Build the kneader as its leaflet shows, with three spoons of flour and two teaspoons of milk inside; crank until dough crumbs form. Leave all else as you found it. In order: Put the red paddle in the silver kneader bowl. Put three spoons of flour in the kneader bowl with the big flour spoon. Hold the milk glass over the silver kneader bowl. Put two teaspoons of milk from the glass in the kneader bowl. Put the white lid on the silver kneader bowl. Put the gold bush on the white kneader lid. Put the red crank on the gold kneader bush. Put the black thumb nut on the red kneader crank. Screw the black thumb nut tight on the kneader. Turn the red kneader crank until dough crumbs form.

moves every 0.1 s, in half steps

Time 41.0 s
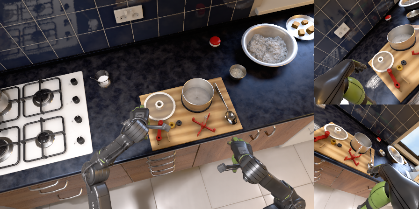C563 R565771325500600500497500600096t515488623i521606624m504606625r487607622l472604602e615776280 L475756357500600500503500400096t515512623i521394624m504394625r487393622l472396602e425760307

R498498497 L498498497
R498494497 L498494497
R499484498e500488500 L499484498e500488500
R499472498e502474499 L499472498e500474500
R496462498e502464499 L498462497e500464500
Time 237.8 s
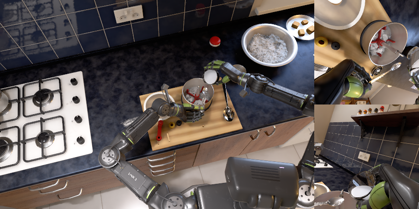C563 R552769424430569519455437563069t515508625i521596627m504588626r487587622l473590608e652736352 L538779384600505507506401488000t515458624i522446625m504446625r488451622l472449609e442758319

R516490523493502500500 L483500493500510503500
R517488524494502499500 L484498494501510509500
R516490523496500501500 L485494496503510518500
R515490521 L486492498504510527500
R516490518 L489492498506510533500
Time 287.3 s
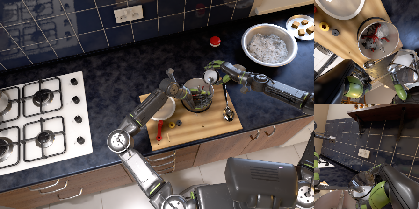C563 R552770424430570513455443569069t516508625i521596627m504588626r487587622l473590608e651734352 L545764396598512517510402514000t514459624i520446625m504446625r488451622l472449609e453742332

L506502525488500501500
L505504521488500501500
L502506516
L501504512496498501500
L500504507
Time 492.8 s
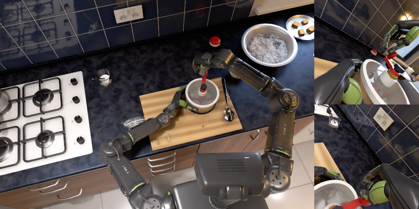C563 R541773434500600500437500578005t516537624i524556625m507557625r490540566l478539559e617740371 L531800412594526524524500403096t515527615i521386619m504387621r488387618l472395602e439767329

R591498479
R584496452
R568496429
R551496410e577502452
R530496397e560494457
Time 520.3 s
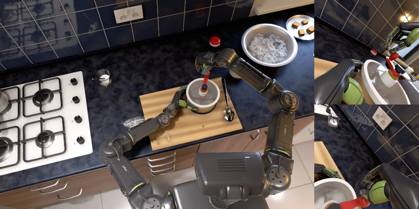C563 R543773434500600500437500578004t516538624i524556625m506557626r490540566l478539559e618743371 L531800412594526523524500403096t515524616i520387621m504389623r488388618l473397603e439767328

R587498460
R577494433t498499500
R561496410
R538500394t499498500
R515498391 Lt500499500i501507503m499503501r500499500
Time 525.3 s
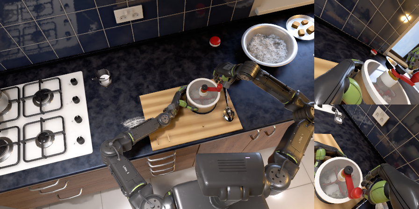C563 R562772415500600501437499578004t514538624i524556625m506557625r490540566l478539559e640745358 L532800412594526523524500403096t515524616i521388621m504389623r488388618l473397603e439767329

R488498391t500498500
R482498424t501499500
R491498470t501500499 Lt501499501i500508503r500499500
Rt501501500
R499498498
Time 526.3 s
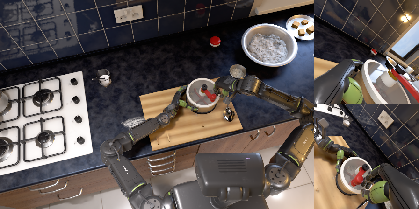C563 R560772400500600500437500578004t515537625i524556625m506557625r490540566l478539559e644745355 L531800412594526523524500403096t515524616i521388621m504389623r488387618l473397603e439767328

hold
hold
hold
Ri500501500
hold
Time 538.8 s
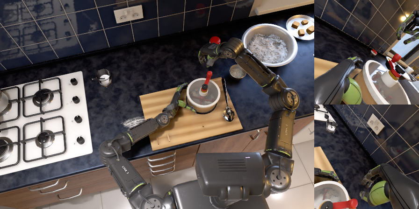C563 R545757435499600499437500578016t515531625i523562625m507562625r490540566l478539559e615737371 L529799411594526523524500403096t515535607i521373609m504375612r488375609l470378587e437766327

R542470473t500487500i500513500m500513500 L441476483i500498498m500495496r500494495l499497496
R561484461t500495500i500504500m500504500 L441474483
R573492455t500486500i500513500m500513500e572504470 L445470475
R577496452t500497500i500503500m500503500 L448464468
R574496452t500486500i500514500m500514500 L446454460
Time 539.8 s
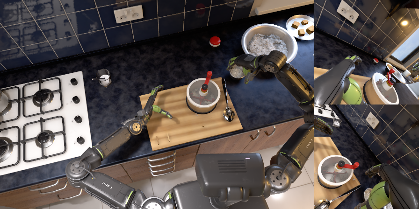C563 R579752413499600500437500578093t515493624i524602626m507601626r490540566l478539559e646740353 L498776393593526524525500403096t515536606i521371607m504370608r488370604l470376585e413746301

L466456473
hold
hold
L502498499
hold
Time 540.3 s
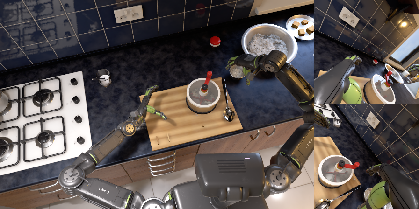C563 R578752414500600499437500578096t515488623i524606624m507606626r490540566l478539559e646739353 L494771390594526523524500403096t515536606i521371607m504370608r488370604l470376585e411743296

hold
hold
hold
hold
hold
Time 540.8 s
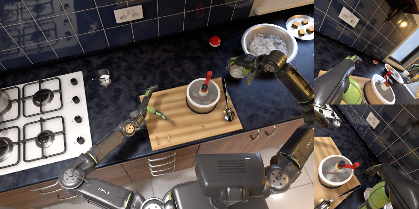C563 R578752413500600500437500578096t515488623i524606624m507606626r490540566l478539559e646739353 L494770390594526523524500403096t515536606i521371607m504370608r488370604l470376585e411743295

R500498497
hold
hold
hold
hold
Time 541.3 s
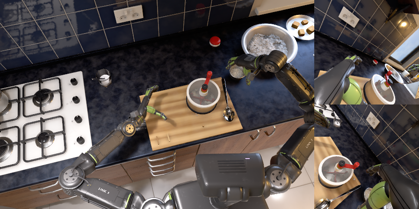C563 R578752413500600500437500578096t515488623i524606624m507606626r490540566l478539559e646739353 L494770390594526523524500403096t515536606i521371607m504370608r488370604l470376584e411743295

hold
hold
hold
hold
hold
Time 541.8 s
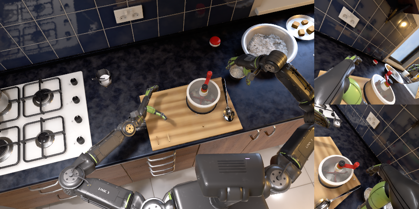C563 R578752413500600500437500578096t515488623i524606624m507606626r490540566l478539559e646739353 L494770390594526523524500403096t515536606i521371607m504370608r488370604l470376584e411743295

done
